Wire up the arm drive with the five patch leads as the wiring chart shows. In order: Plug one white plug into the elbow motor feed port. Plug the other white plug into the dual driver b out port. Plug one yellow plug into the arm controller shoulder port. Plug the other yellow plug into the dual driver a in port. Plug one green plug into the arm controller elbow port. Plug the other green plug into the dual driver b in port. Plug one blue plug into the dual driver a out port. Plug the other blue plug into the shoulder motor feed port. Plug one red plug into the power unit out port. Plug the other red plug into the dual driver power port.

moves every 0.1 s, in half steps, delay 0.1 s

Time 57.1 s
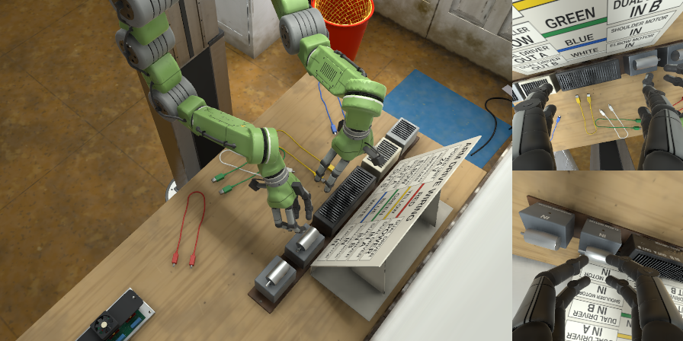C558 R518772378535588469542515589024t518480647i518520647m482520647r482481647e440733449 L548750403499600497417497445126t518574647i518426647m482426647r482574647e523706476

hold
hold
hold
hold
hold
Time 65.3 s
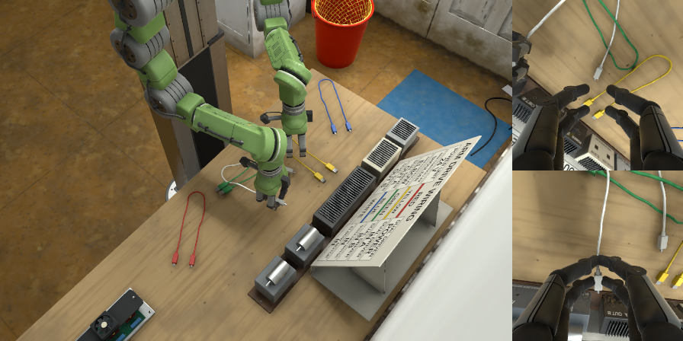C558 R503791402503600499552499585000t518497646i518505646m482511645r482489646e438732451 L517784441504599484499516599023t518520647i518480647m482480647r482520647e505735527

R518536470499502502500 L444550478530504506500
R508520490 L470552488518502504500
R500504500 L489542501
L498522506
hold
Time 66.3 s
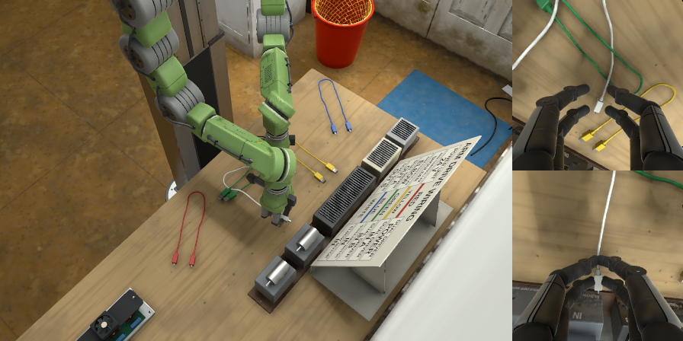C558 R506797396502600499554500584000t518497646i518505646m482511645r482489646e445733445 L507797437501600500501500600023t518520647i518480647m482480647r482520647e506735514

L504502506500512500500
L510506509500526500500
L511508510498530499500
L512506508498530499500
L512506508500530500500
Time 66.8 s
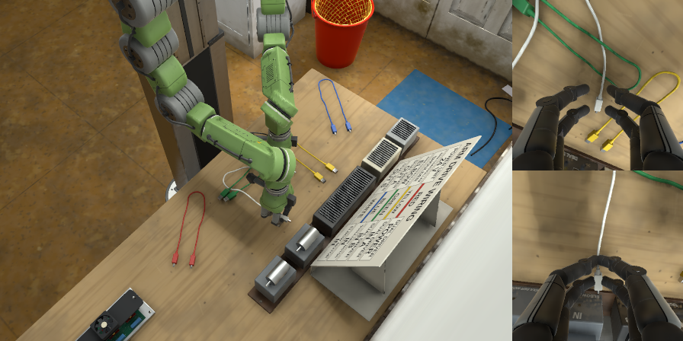C558 R505797396502600499554500584000t518497646i518505646m482511645r482489646e445733446 L509798439501600499521500598023t518520647i518480647m482480647r482520647e506735516

L512510508500528500500
L506522506500518500500
L501530503
L499528502
L499520502
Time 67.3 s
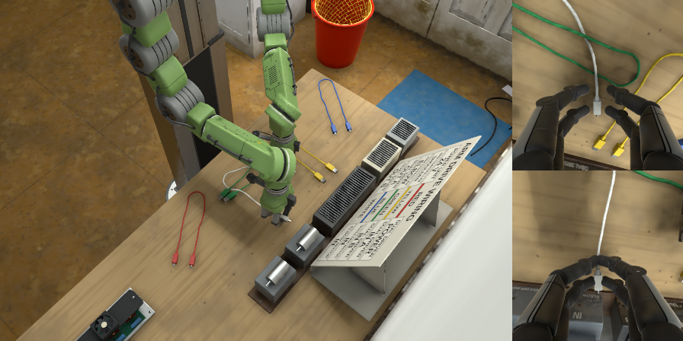C558 R505797396502600499554500584000t518497646i518505646m482511645r482489646e445733446 L511804440501600500535500594023t518520647i518480647m482480647r482520647e506735516

L499512502
hold
L499504502
hold
hold
hold
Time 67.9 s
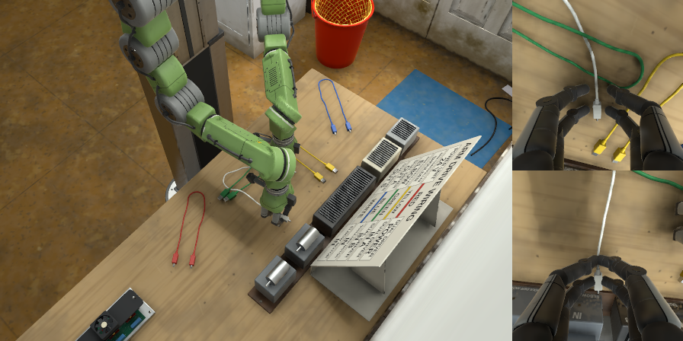C558 R505797396502600499554500584000t518497646i518505646m482511645r482489646e445733445 L511805440501600500535500594024t519520646i518480647m482480647r482520647e506735516

Li500502500m500502500r500498500
Lt500496501i500506500m500506500r500494500
Lt500496500
Lt499500500i500506500m500506500r500494500
Lt500500499i500506500m500506500r500494500
Li500506500m500506500r500494500
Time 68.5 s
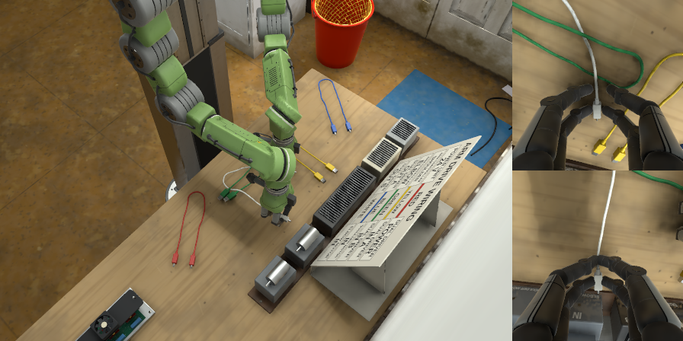C558 R505797396502600499554500584000t518497646i518505646m482511645r482489646e445733445 L511805440501600500535500594017t518520647i518487647m482486647r482514647e506735516

Li500506499m500501499r500499499
Lt500501500i500506499m500500499r500499499
Li500506500
Li500505500
Lt500501501i500505500
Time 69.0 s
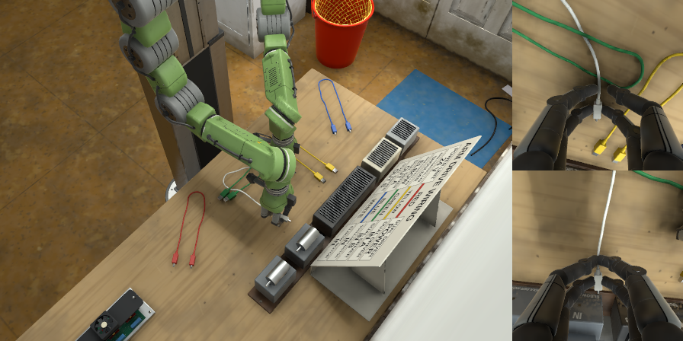C558 R505797396502600499554500584000t518497646i518505646m482511645r482489646e445733445 L511805440501600500535500594011t519521646i518494647m482486647r482514647e506735516

Lt500500501i500503499m500504499r500496499
Lt500490496i500516491m500518492r500482492
Lt500477491i500530479m500533481r500466481
Lt500467482i500540465m500545466r500454466
Lr500454465
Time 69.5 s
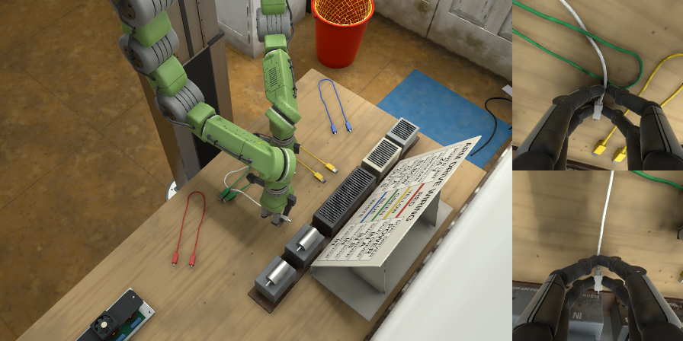C558 R505797396502600499554500584000t518497646i518505646m482511645r482489646e445733445 L511806440501600500535500594000t519517645i518502644m482489646r482512646e506735516

Lt500472483m500544466r500454465
Li500535469m500544467
hold
hold
hold
hold
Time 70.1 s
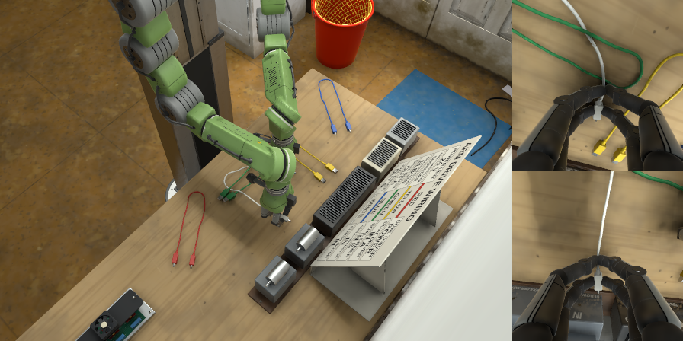C558 R505797396502600499554500584000t518497646i518505646m482511645r482489646e445733445 L511806440501600499534500594000t519516645i518504643m482490645r482512646e506735516

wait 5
R501498484503510503500 L499476502
R502496467504520506500 L500450500500502500500
R502496463504522506500 L508430494498512499500
R500498468503518505500 L520424485496522499500
R499498483501512503500 L540442467494530498500
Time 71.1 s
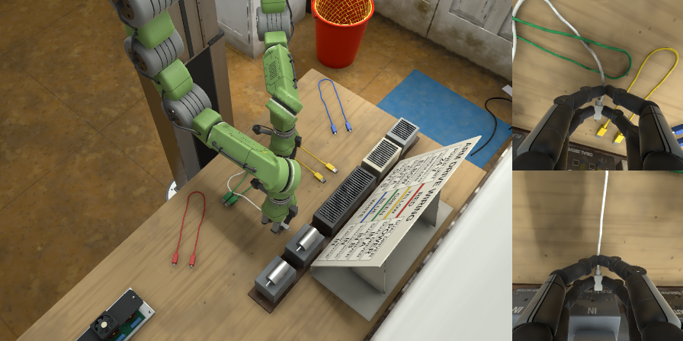C558 R506796389498600502565499576000t518497646i518505646m482511645r482489646e449732441 L512794439501600498540501592000t519516645i518504643m482490645r482512646e506735517

L560466450490534497500
L569488443494532498500
L569498443501528498500
L557500454503520497500
L538500468503512499500
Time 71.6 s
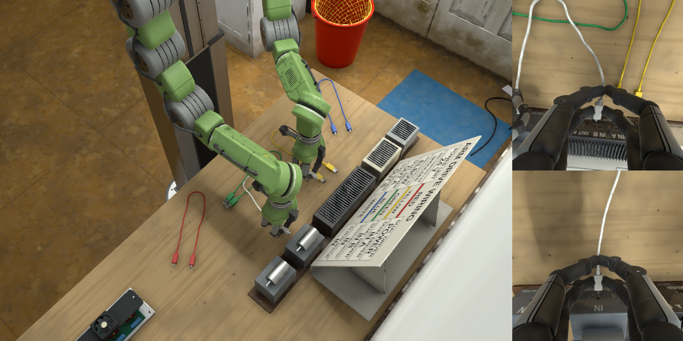C558 R506796388498600503567500574000t518497646i518505646m482511645r482489646e451732439 L530789424501600495565503576000t519516645i518504642m482490645r482512646e511732502

R499498502 L517498487501506498500
hold
L499498504
hold
hold
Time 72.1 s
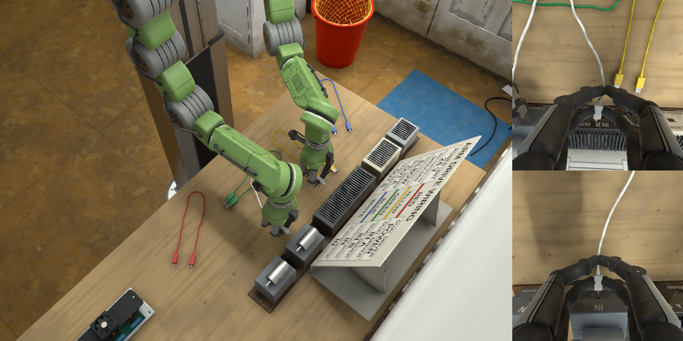C558 R506796388498600503567500574000t518497646i518505646m482511645r482489646e451732439 L532789422502600495567502574000t519516645i518504642m482490645r482512646e512731499

hold
hold
R504500495501500503500
R509502492
R509500490
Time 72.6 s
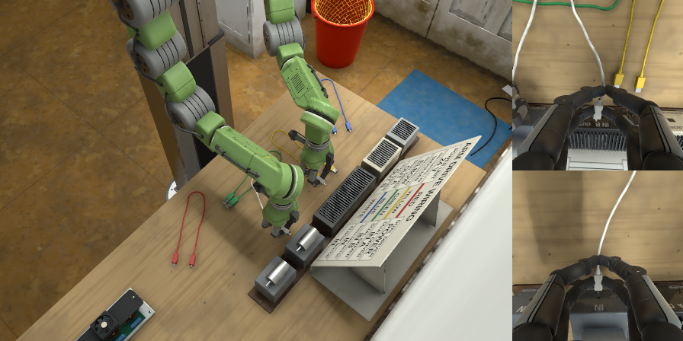C558 R507797387496600504567500574000t518497646i518505646m482511645r482489646e453731437 L532789422502600495567502574000t519516645i518504642m482490645r482512646e512731499

R509500492
R511498493497500495500
R510500495494500494500
R509498490
R512496489497498497500
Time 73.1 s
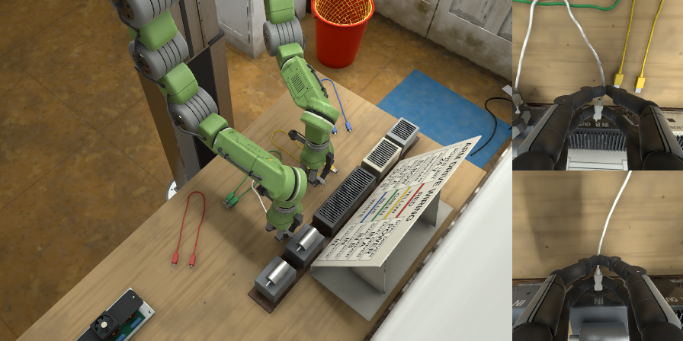C558 R509797385499600502567500574000t518497646i518505646m482511645r482490646e453731437 L532789422502600495567502574000t519516645i518505642m482490645r482512646e512731499

R514496488
R515496486
R515494486
hold
R509494490
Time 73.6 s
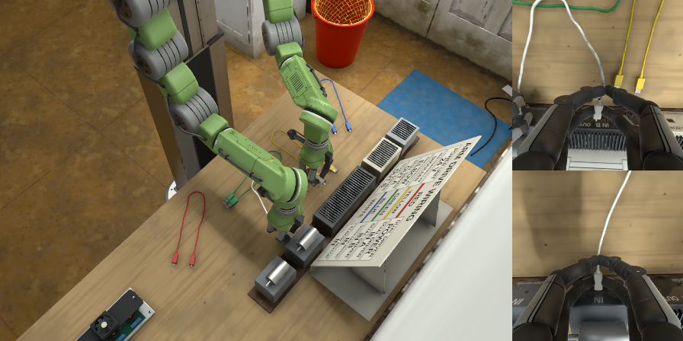C558 R510798384499600502567499574000t518497646i518505646m482511645r482489646e455731436 L532788422502600495567502574000t519516645i518505642m482490645r482512646e512731499

R506494494
R503494499
R500494500
R500496500
hold
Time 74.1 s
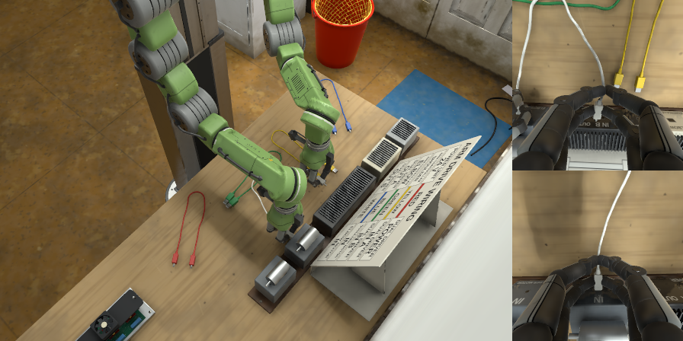C558 R509797385500600501567499575000t518497646i518505646m482511645r482490646e453731437 L532789421502600495567502574000t519516645i518504642m482490645r482512646e512731499

hold
R506494496
R509494492
R509494492
hold
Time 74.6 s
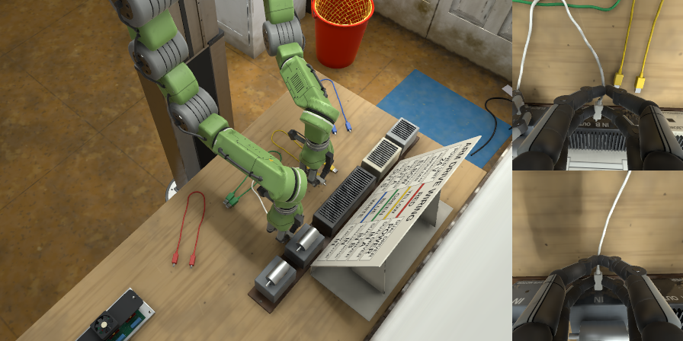C558 R510797384499600501567499575000t518497646i518505646m482511645r482490646e454731436 L532789422502600495567502574000t519516645i518504642m482490645r482512646e512731499

hold
R511494491
R514494490
R513492487
hold
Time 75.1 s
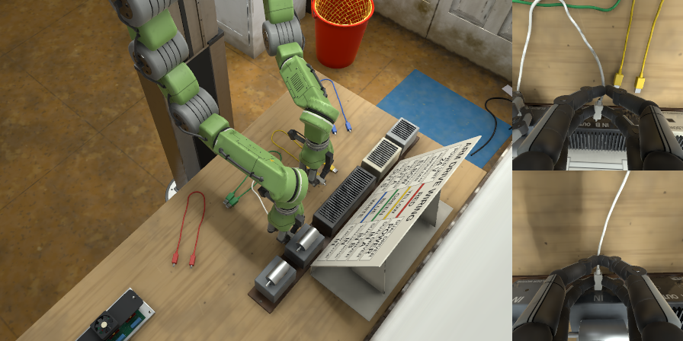C558 R510797384499600501567499575000t518497646i518505646m482511645r482490646e455731435 L532789422502600495567502574000t519516645i518504642m482490645r482512646e512731499

hold
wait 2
R506494496
R503494499
R499496502
R497496503
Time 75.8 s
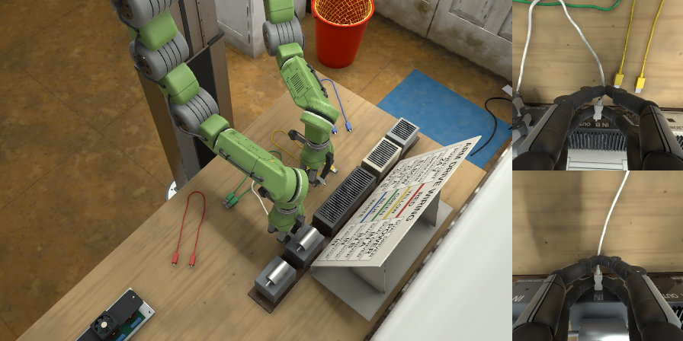C558 R510797384499600501567500575000t518497646i518505646m482511645r482489646e455731436 L532789422502600495567502574000t519516645i518504642m482490645r482512646e512731499

hold
hold
Ri500457464m500456468r500544467
Rt500522485i500467476m500466478r500534478
Rt500501496i500492493m500488494r500511494
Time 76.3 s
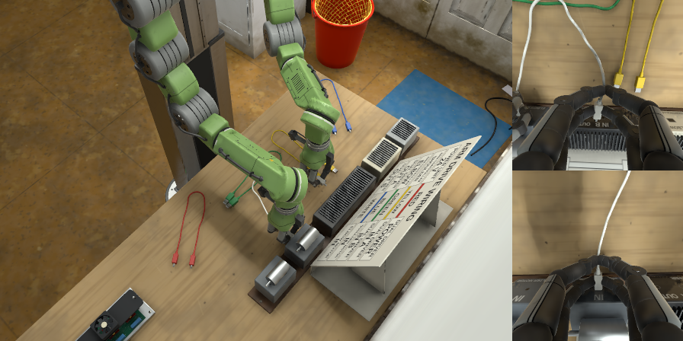C558 R510797384500600501566500575000t518497646i518505646m482512646r482490646e454731436 L532789421502600495567502574000t519515645i518504643m482490645r482512646e512731499

Rt500485500i500512500m500506500r500493500 Li500535468
Rt500485501i500516501m500509501r500490501
Ri500518503m500509501r500490501
Ri500509502r500494501
Ri500502500m500502500r500498500
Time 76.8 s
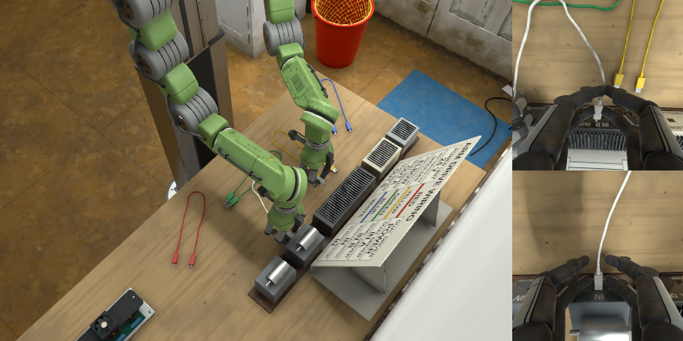C558 R510797384500600501567500575024t518481646i518521647m482521647r482480647e454731437 L532789422502600495567502574000t519515645i518504643m482490645r482512646e512731499

Ri500499500
Rm500499500r500501500
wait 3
R499498504
R499496504
R499496504
hold
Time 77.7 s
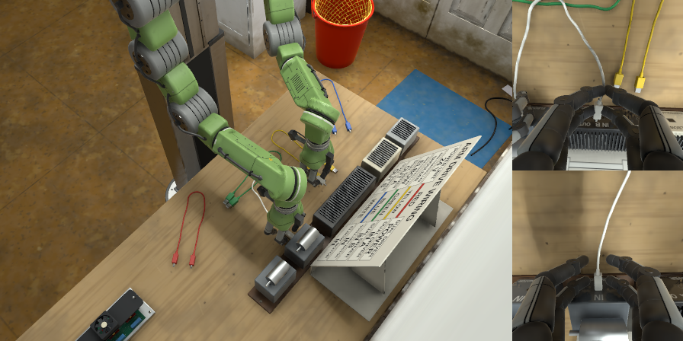C558 R510796384500600501567500575024t518480646i518520647m482520647r482480646e453731437 L532789422502600495567502574000t519515645i518504643m482490645r482512646e512731499

hold
hold
R496476505
R494452506497500497500
R486442504485502487500
R476442496476500477500 L494498500
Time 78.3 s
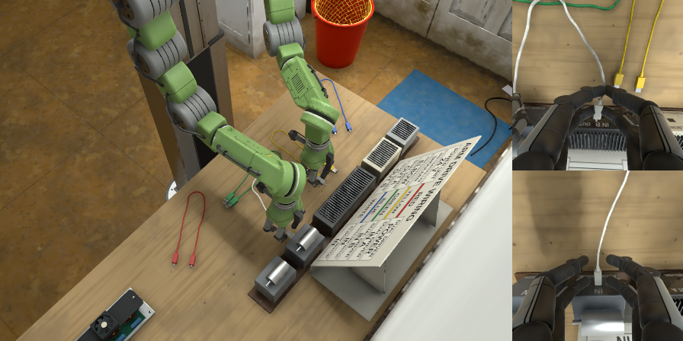C558 R509791385501600500567500575024t518480646i518520647m482520647r482480646e452731438 L532789421502600495567502574000t519515645i518504643m482490645r482512646e512731499

R458444480471500474500 L474496483499500502500
R446448465470500477500 L453498464501500504500
R450462465475502486500 L447508445509500505500
R465476472482502490500 L453520438515500507500
R482490484 L481532449509500505500
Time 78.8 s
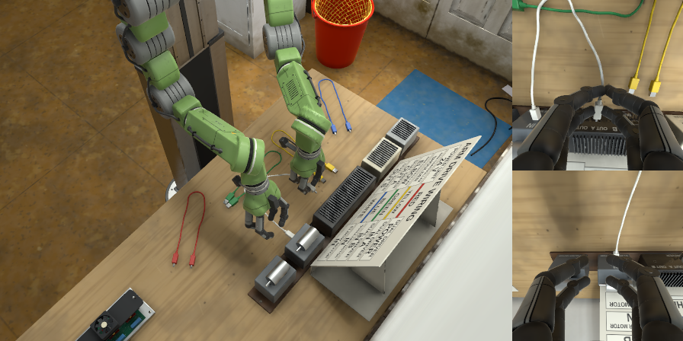C558 R499777378520595476567504574024t518480646i518520647m482520647r482480646e438732451 L524790414499600498567502574000t519515645i518504643m482490645r482512646e511728491

R495496496496500501500 L507538471
R499498502497500501500 L513524492
R500496506
hold
hold
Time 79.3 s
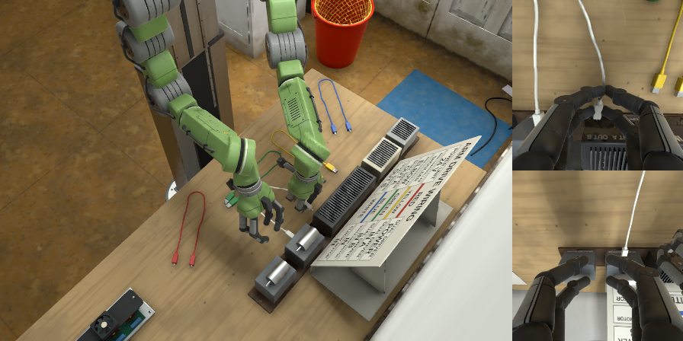C558 R497776376522593472568506573024t518480646i518520647m482520647r482480646e437732453 L523796407497600503567500574000t519515645i518504643m482490645r482512646e512724481

hold
hold
R500502500
R502502501
hold
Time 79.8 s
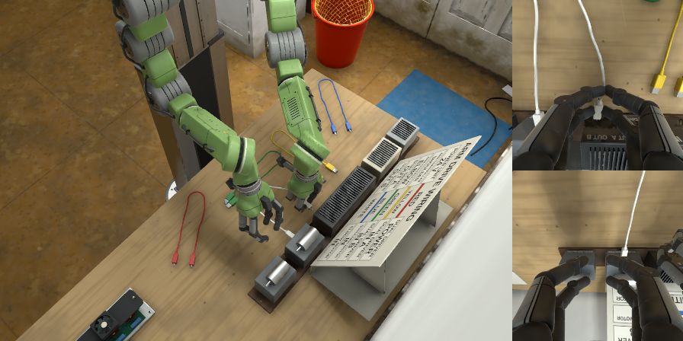C558 R497776376522594472568506573024t518480646i518520647m482520647r482480646e437732453 L523796407497600502567500574000t519515645i518504643m482490645r482512646e512724481

hold
hold
hold
hold
R499498502 L501500496500488500500
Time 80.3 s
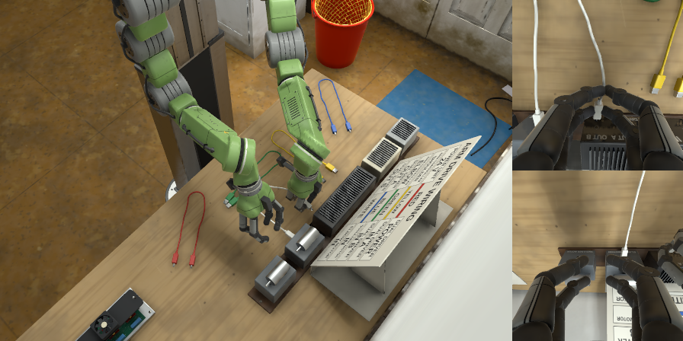C558 R497777376522593472568506573024t518480646i518520647m482520647r482480646e437732453 L523796407497600502567500574000t519515645i518504643m482490645r482512646e512724481

L500500494500478500500
L504500493500482500500
L506500496
L505498497
hold
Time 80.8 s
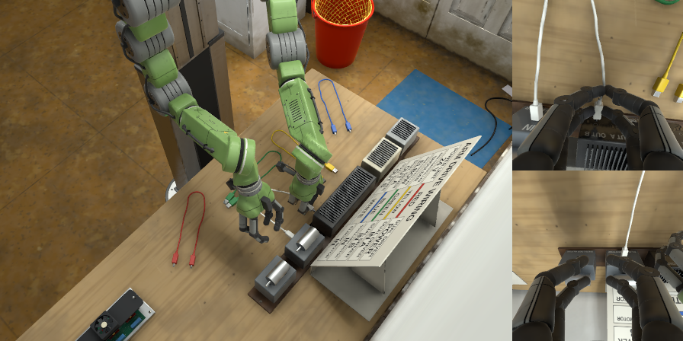C558 R497777375522593472568506573024t518480646i518520647m482520647r482480646e437732453 L524797405497600502558500582000t519515645i518504643m482490645r482512646e513723479

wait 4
L501496504
hold
L499498504
hold
hold
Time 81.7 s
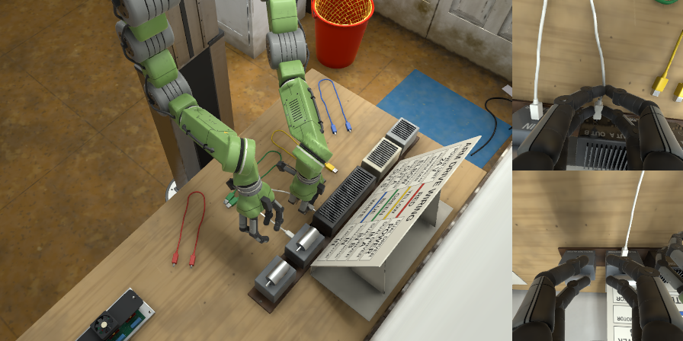C558 R497777376522593472568506573024t518480646i518520647m482520647r482480646e437732453 L524796405497600502558500581000t519515645i518504643m482490645r482512646e513723479

L504498499
L508500496
L509500492499500497500
L511500493496500494500
L511498491
